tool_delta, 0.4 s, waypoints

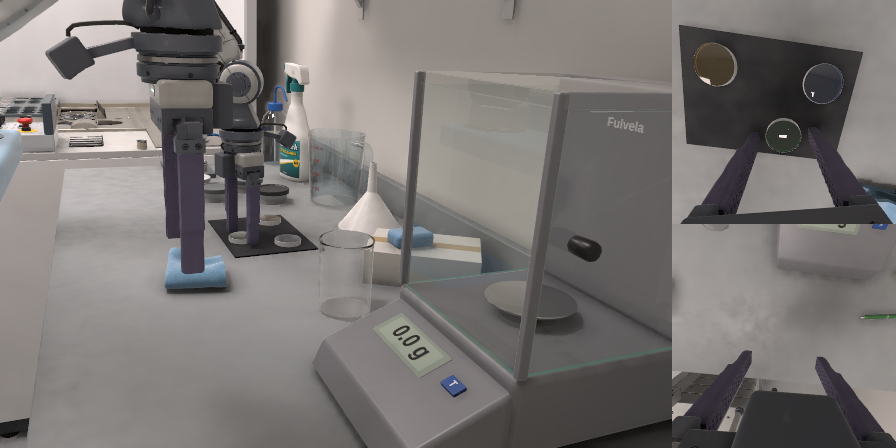R -125 177 504, 0 100 0, 38 0 -93, 80. L -144 324 976, 0 100 0, 59 0 -81, 60. Camera 1243, 1 30 95, 100 -4 0

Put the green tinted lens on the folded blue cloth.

R500500500 L500500502500499499474
